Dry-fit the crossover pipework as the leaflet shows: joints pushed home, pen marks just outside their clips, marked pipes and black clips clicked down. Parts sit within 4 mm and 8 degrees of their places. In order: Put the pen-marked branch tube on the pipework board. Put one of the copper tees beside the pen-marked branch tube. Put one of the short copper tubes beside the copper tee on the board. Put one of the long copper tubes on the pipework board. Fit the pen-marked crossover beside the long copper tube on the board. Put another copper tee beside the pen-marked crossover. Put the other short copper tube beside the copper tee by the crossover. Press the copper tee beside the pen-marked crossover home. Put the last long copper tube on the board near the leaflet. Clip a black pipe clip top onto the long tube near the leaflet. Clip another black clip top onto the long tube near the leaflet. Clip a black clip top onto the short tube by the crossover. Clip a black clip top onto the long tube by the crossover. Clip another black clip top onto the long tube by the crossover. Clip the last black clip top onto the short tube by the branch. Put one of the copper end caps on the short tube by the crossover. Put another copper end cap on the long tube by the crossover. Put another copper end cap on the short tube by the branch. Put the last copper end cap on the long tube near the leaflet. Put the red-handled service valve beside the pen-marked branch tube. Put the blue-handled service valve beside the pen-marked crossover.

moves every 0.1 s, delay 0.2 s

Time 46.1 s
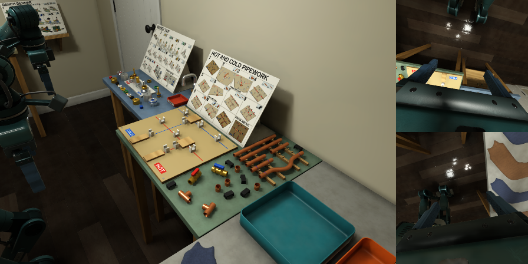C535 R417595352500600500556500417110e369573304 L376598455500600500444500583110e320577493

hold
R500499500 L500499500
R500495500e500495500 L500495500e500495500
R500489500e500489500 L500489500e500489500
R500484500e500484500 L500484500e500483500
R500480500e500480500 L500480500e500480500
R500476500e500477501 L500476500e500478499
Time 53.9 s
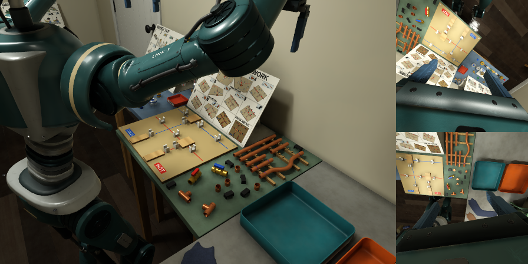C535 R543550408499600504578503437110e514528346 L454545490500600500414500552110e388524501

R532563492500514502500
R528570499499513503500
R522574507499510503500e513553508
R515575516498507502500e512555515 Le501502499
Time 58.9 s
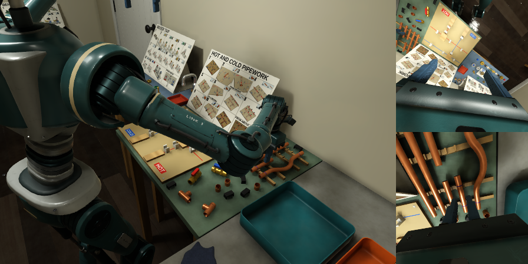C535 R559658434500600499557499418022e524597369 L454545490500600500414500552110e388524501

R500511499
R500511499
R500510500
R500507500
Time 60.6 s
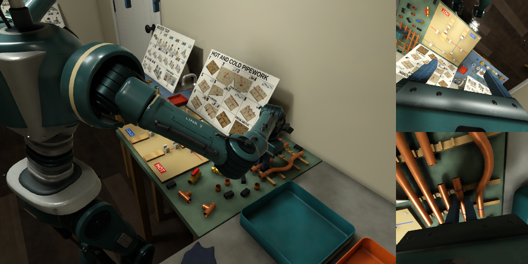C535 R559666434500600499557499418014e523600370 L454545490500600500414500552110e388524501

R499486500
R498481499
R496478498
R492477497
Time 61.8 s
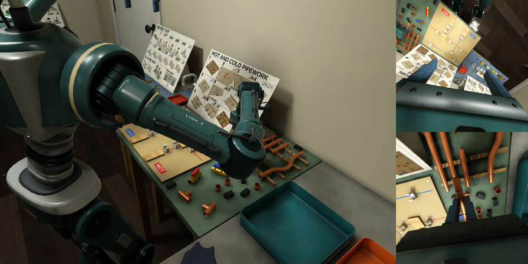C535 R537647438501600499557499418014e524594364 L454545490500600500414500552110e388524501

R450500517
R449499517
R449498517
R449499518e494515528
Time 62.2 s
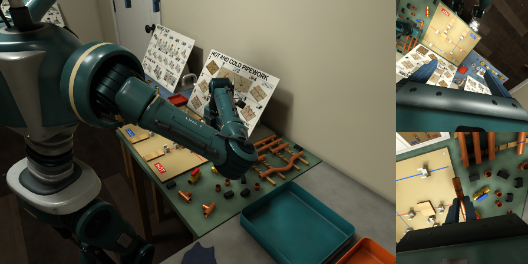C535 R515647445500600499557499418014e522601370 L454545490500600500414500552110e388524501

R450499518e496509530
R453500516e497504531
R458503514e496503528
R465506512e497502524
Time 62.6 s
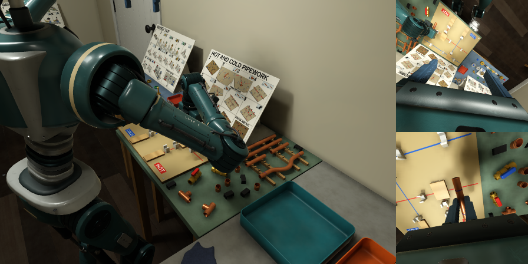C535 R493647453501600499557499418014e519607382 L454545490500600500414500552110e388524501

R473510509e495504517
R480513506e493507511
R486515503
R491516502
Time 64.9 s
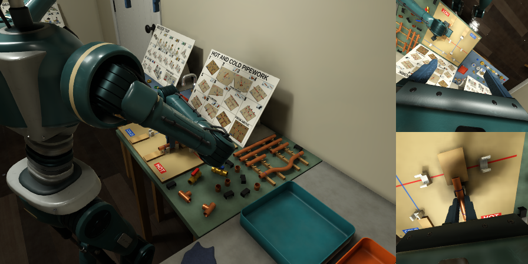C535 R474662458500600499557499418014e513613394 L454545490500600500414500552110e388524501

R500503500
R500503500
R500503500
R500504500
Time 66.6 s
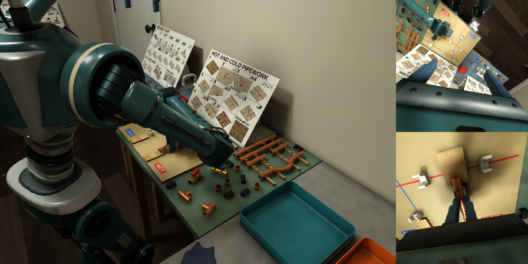C535 R474663458500600499557499418014e512614394 L454545490500600500414500552110e388524501

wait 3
R500499500
R500500500500500500514
R500500500500500500510
hold
hold
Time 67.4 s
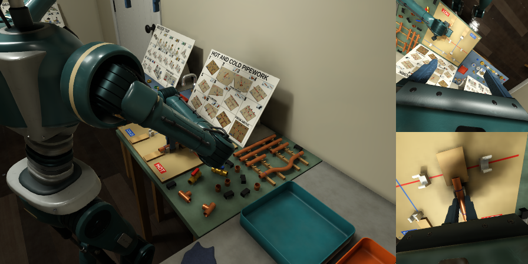C535 R474663458500600500557500418020e512614394 L454545490500600500414500552110e388524501

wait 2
R500498500
R500495500500500500506
R500491500
R500488499
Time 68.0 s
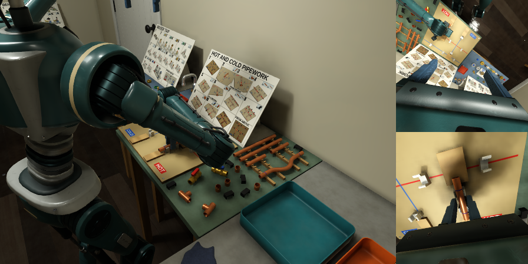C535 R474662458500600499557500418025e513614394 L454545490500600500414500552110e388524501

R501485497
R502483494500499500503
R503485486499499501500
R504488477499498502504
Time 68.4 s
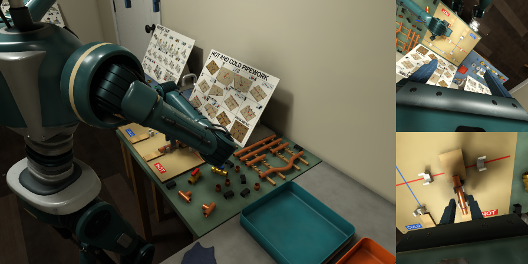C535 R474657457500600500557500418033e514613394 L454545490500600500414500552110e388524501

R508492468498498502500
R510496460497497503505
R510498455497497504500
R510499452497496504505
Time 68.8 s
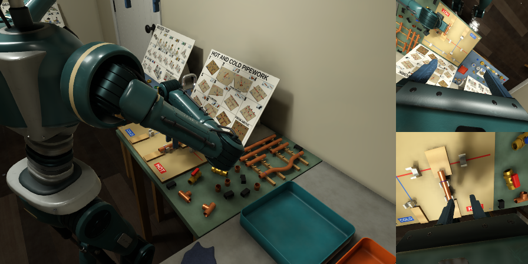C535 R477652446498600498560500420041e517609386 L454545490500600500414500552110e388524501

R510499451497496503500
R510500451497497503504
R510501452497497504500
R510502454497497503503
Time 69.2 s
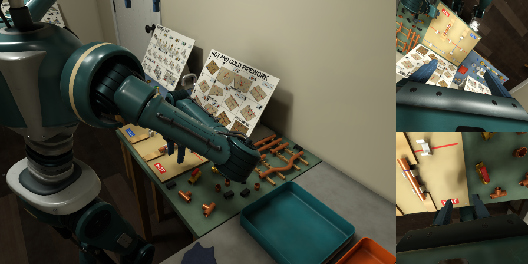C535 R482651425493600493564500423050e522598366 L454545490500600500414500552110e388524501

R510504461497497503500
R509507468
R508511476499499501500
R508514482499499501500
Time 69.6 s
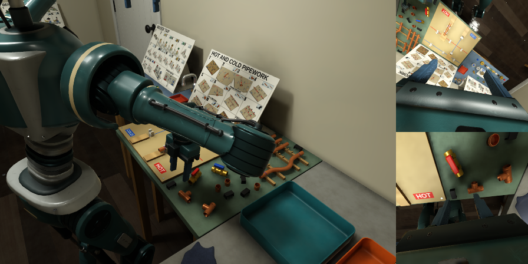C535 R486653407488599489567500426054e524578349 L454545490500600500414500552110e388524501

R507516488
R505516492
R503515495
R503514497
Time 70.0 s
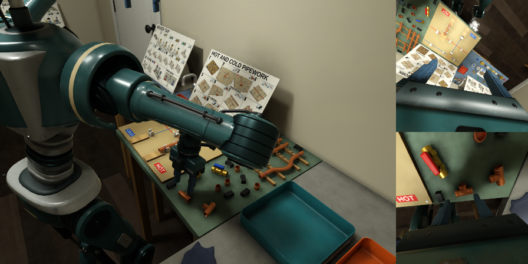C535 R489659400487598488568500427054e523570345 L454545490500600500414500552110e388524501

R502513498
R500512499
R499510500
R500508500
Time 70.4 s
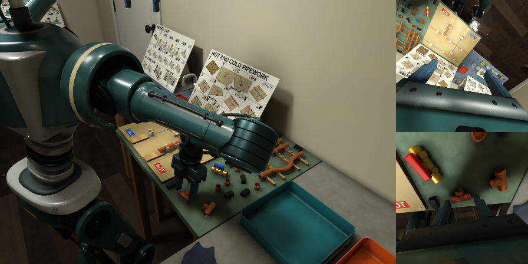C535 R490665398487598488568500427054e523572345 L454545490500600500414500552110e388524501

R500506500
R500503500
R500501500
hold
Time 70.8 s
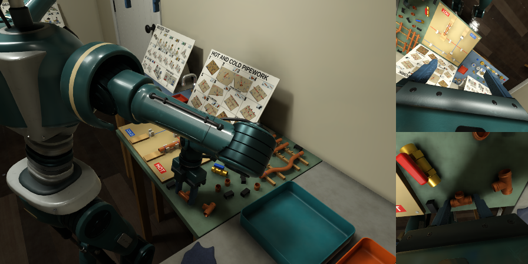C535 R490668398487598488568500427054e523575346 L454545490500600500414500552110e388524501

R500500500500500500460
R500500500500500500460
R500500500500500500460
R500500500500500500460
R500500500500500500490
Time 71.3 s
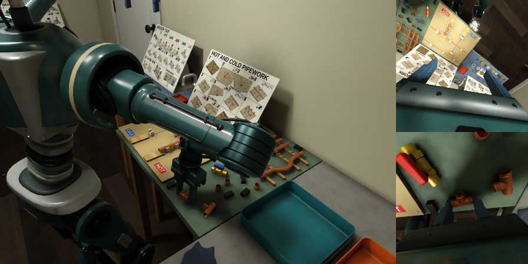C535 R490668398487598488568500427046e523576346 L454545490500600500414500552110e388524501

R500500500500500500490
R500500500500500500490
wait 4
R500498500
R500495500
R500491500
R500488500
R500485502500498500500
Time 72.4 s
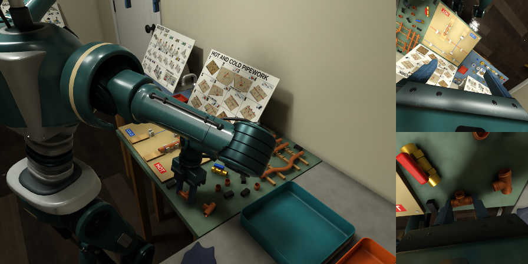C535 R490667398487598488568500427046e523575346 L454545490500600500414500552110e388524501

R501483504500496500500
R502484506500493500500
R502487510500490500500
R502491513500487500500
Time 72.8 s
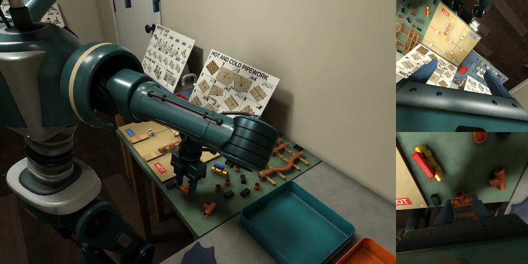C535 R490661399488598488570500429046e523571345 L454545490500600500414500552110e388524501

R503493515500484500500
R504494516500483500500
R504494517500483500500
R503495518500482500500
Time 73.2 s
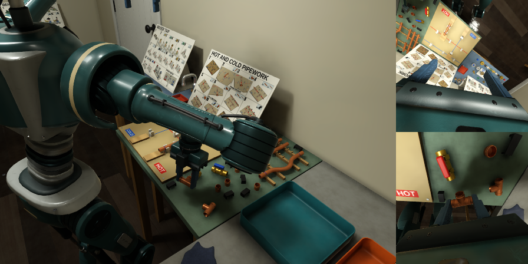C535 R491657404490599486583500444046e524575347 L454545490500600500414500552110e388524501

R503495518500482500500
R504495517500482499500e503515517
R504495517500482499500
R504495518500482500500
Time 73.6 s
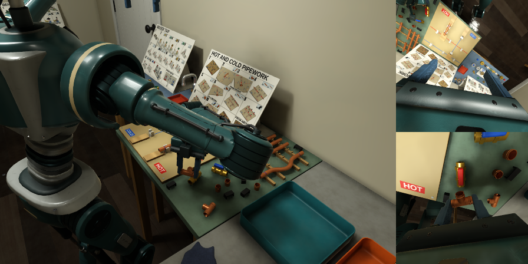C535 R493654412494598484595500468046e524584353 L454545490500600500414500552110e388524501

R504495518500482500500
R504494517500482500500
R504494517500483500500
R504494517500483500500
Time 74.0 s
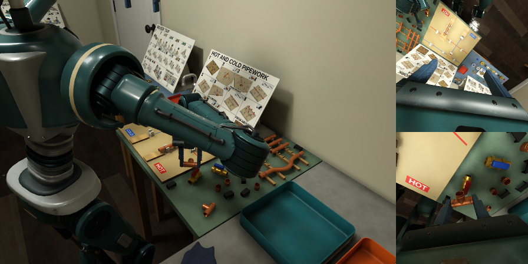C535 R494652419499598483600500495046e525590361 L454545490500600500414500552110e388524501

R504495517500482500500
R504495518500482500500
R504494518500482500500
R504494518500482500500
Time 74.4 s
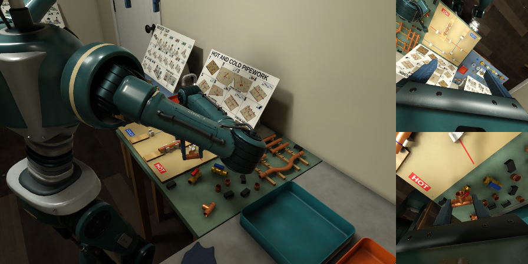C535 R496649427504598483598500522046e525594368 L454545490500600500414500552110e388524501

R503495517500482499500
R503496517501482500500
R503496517501482500500
R502498516500482500500
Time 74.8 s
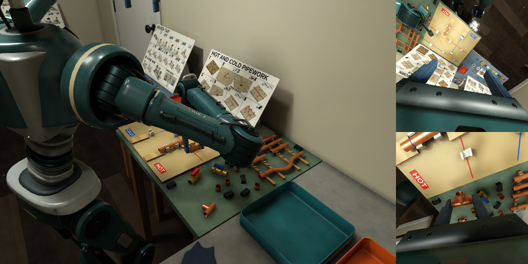C535 R498647434509598484588500547046e525596376 L454545490500600500414500552110e388524501

R500499515500482500500
R499500514500483500500
R498502513500483500500
R498503513500482500500
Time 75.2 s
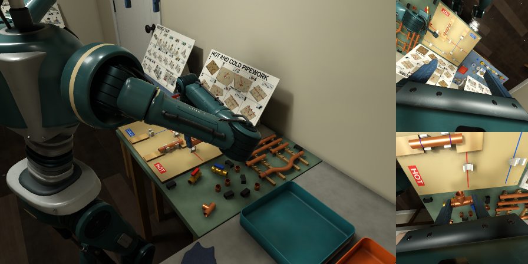C535 R499646441512598488572500570046e525596381 L454545490500600500414500552110e388524501

R497502513501482500500
R497502512501482500500
R497502512500482500500
R497503513500482500500
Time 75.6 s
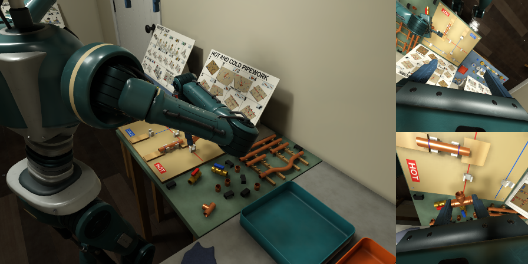C535 R498647447515599491551500586046e525597386 L454545490500600500414500552110e388524501

R497503513500482500500
R497502512500482500500
R497502512500482500500
R497503512500482500500
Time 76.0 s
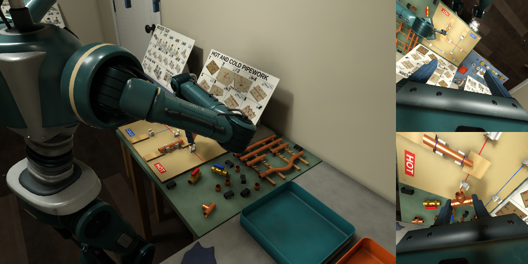C535 R496648453517599496525500597046e524597390 L454545490500600500414500552110e388524501

R497503513501482500500
R497502513501483500500
R497502512500483500500
R497502513500482500500
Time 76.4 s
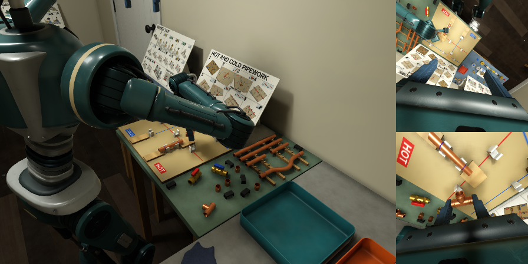C535 R495649458517599501498500600046e524597394 L454545490500600500414500552110e388524501

R496502513500482500500
R496503512500482500500
R497503512500482500500
R497503511500484500500
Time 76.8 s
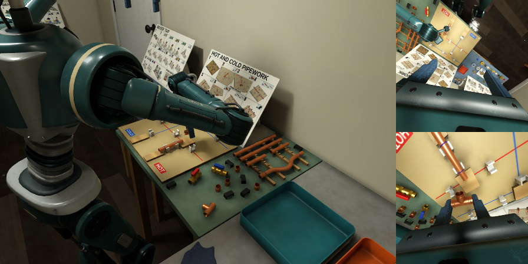C535 R494650464517599505471500596046e523597397 L454545490500600500414500552110e388524501

R497505510501487500500
R498507507501490500500
R498509505500492500500
R498511503
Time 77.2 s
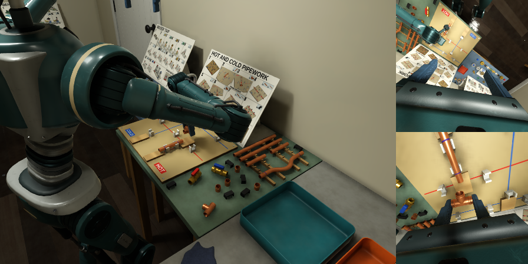C535 R492652469515598509449500586046e523597400 L454545490500600500414500552110e388524501

R499512501500498500500
R500513500
R500512500
R500511500
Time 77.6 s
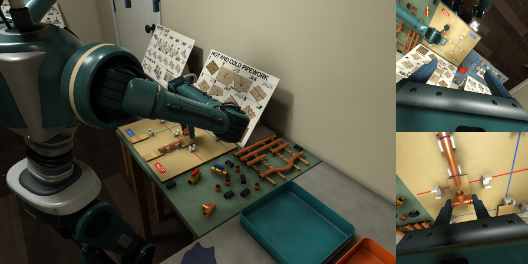C535 R492657470514598510442500582046e522598400 L454545490500600500414500552110e388524501

R499509500
R500506499
R501503499
R501501500
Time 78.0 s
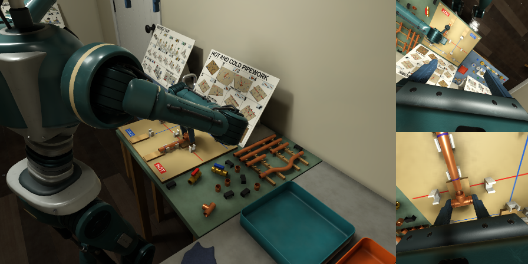C535 R491661470514598510442500582046e521600400 L454545490500600500414500552110e388524501

hold
hold
R500500500
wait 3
R499501500
R499501499
R498501498500501499500
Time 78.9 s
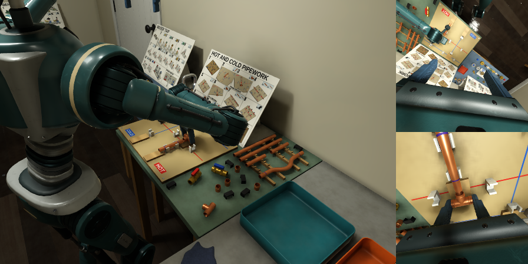C535 R492662470514598510442500582046e521600400 L454545490500600500414500552110e388524501

R498501498
R498501499
R498501498
R497501498
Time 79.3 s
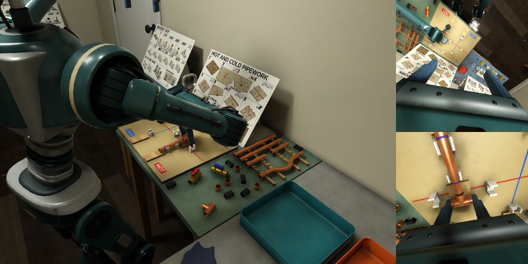C535 R491663470515598510443500582046e521601400 L454545490500600500414500552110e388524501

R497501497
R496501497
R497501498
R497501498
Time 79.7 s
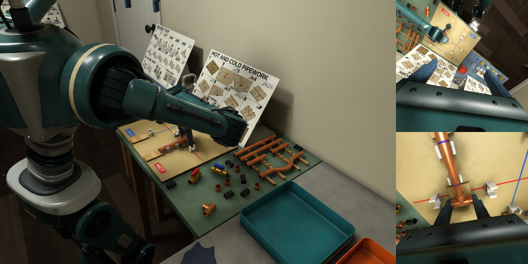C535 R490663469515598510443500582046e521601400 L454545490500600500414500552110e388524501

R497501498
R497500498
R497500498
R497500498
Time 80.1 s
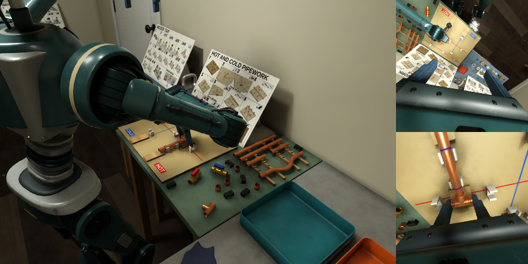C535 R489663468515598510443500582046e521601400 L454545490500600500414500552110e388524501

hold
R498500499
hold
hold
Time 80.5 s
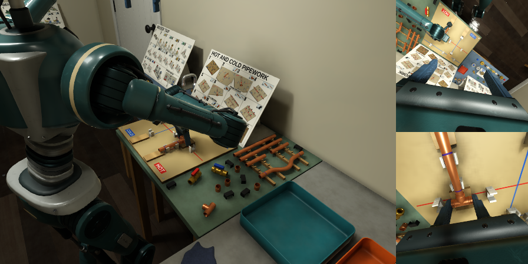C535 R488663467515598510443500582046e520601399 L454545490500600500414500552110e388524501

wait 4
R499500499
R500500500
hold
R501500501
hold
hold
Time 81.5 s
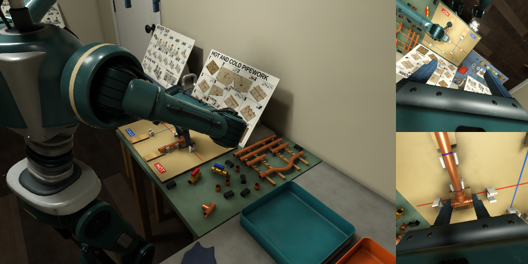C535 R488663467515598510443500582046e520601399 L454545490500600500414500552110e388524501

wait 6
R501500500
hold
hold
hold
hold
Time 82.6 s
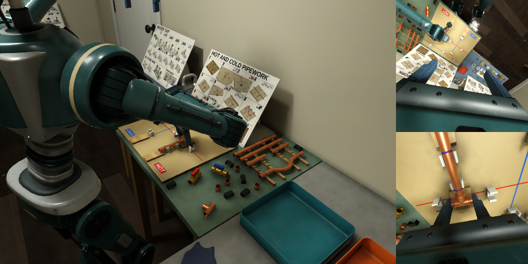C535 R488663468515598510443500582046e521601399 L454545490500600500414500552110e388524501

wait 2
R501500501
R502500502
R503500503
R504500503
R505501503
R505501503
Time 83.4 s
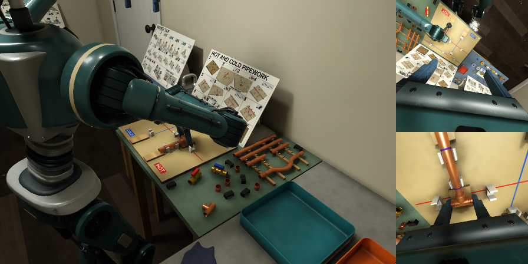C535 R489663468515598510443500582046e521601400 L454545490500600500414500552110e388524501

R504501503
R503501502
hold
hold
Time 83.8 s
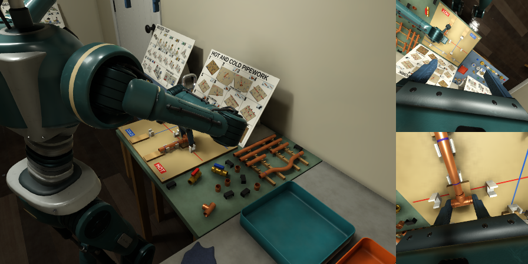C535 R491663470515598510443500582046e521601400 L454545490500600500414500552110e388524501

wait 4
R500501499
R498501498500499501500
R497501497
R497501497
R496501497
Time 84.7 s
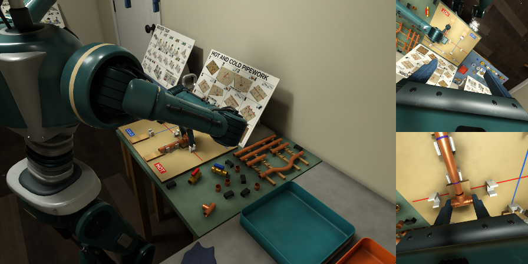C535 R491663470514598510443500582046e521601400 L454545490500600500414500552110e388524501

R495501497
R494501496
R496501497
R498501498
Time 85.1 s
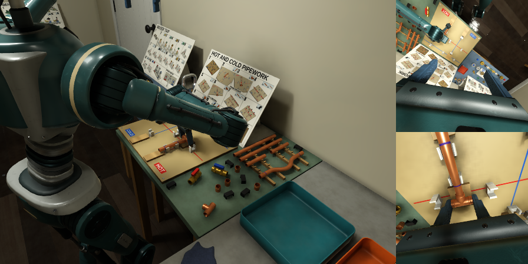C535 R490663469514598510442500582046e521601399 L454545490500600500414500552110e388524501

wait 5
R499501499
R498501499
R498501498
R498500498
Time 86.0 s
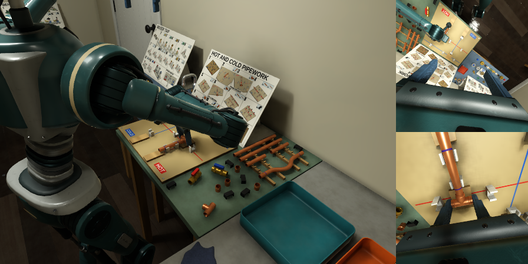C535 R488663468514598510442500582046e521601399 L454545490500600500414500552110e388524501

R498500498
R498500498
R498500498
R497500498
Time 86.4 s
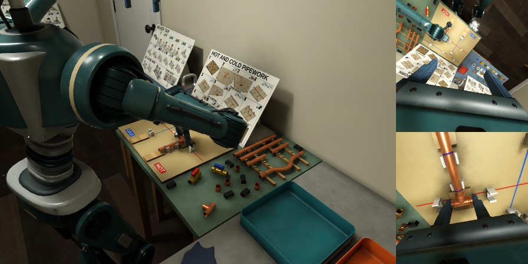C535 R488663467514598510442500582046e521601399 L454545490500600500414500552110e388524501

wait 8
R498501498
R499501499
hold
R500501500
R501501500
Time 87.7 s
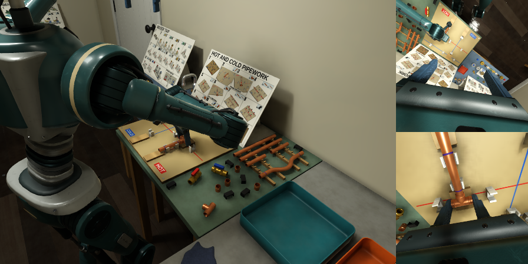C535 R488663467514598511443499582046e521601399 L454545490500600500414500552110e388524501

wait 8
R500501500500500500515
R500501500500500500508
hold
hold
hold
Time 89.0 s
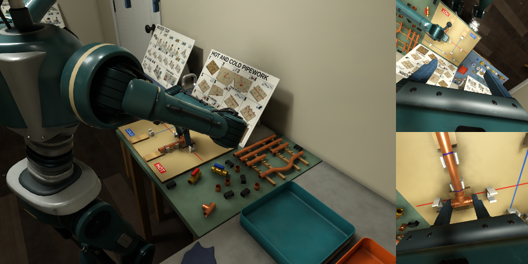C535 R488663467514599510442500582046e521601399 L454545490500600500414500552110e388524501

hold
hold
hold
R501497500
R501495500
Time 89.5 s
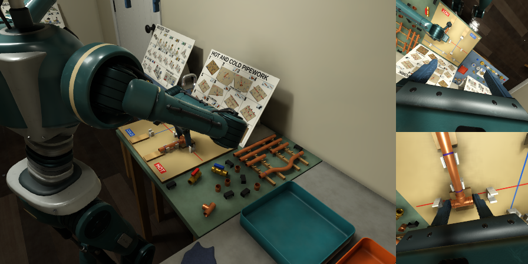C535 R488663467514599510442500582054e521601399 L454545490500600500414500552110e388524501

R500492501
R499489500
R500485500500501500500
R502483500500502501503
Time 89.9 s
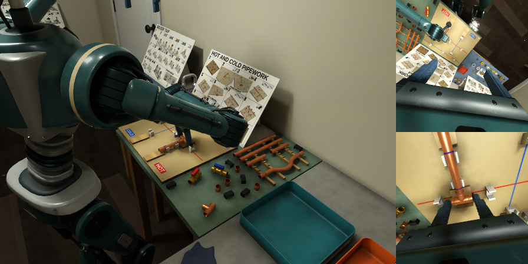C535 R488660467514598510442499582054e521601399 L454545490500600500414500552110e388524501

R504483499500504501500
R506485498500506501497
R508489497500510503500
R512492497501513504495
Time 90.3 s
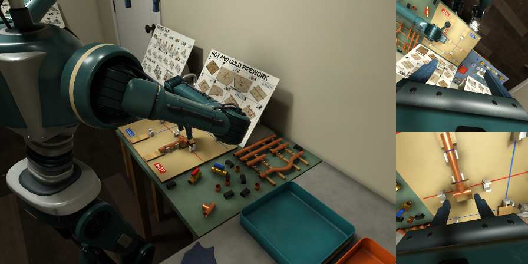C535 R489653467513599510446499584057e522598399 L454545490500600500414500552110e388524501

R514495496501515504500
R515496496500517504497
R515496496500518504500
R516495496501518504500
